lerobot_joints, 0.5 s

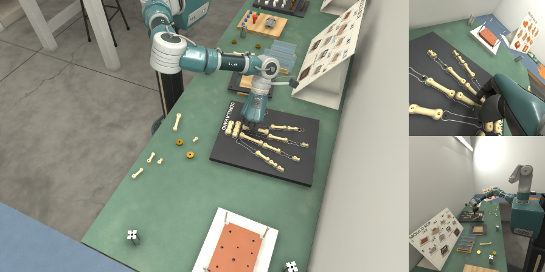R joints 102 42 -115 96 68 -92 126, 581 -246 52, 0 4 -100, 32 -95 -3, 0, tips 15 36 125, 16 56 125, 7 45 62, -10 43 56, -22 42 51. Torso joints 656. Base. Camera 844 -867 877, -38 47 -80, 79 62 -1
{"j1.pos": 102.3, "j2.pos": 42.1, "j3.pos": -115.0, "j4.pos": 95.7, "j5.pos": 68.0, "j6.pos": -92.2, "j7.pos": 126.0, "grip.pos": 0, "thumb_x.pos": 14.8, "thumb_y.pos": 36.4, "thumb_z.pos": 124.6, "index_x.pos": 16.0, "index_y.pos": 56.1, "index_z.pos": 125.3, "middle_x.pos": 6.8, "middle_y.pos": 45.2, "middle_z.pos": 62.4, "ring_x.pos": -10.3, "ring_y.pos": 43.2, "ring_z.pos": 56.1, "little_x.pos": -21.9, "little_y.pos": 42.0, "little_z.pos": 50.8, "t1.pos": 656.4, "forward.pos": 0.0, "left.pos": 0.0, "turn_left.pos": 0.0}

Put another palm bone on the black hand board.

{"j1.pos": 102.8, "j2.pos": 41.8, "j3.pos": -116.5, "j4.pos": 95.6, "j5.pos": 68.2, "j6.pos": -91.1, "j7.pos": 126.5, "grip.pos": 0, "thumb_x.pos": 16.4, "thumb_y.pos": 49.4, "thumb_z.pos": 120.5, "index_x.pos": 17.9, "index_y.pos": 43.9, "index_z.pos": 120.3, "middle_x.pos": 6.8, "middle_y.pos": 45.2, "middle_z.pos": 62.3, "ring_x.pos": -10.7, "ring_y.pos": 42.7, "ring_z.pos": 55.6, "little_x.pos": -21.3, "little_y.pos": 41.3, "little_z.pos": 50.9, "t1.pos": 655.6, "forward.pos": 0.0, "left.pos": -0.1, "turn_left.pos": 0.0}
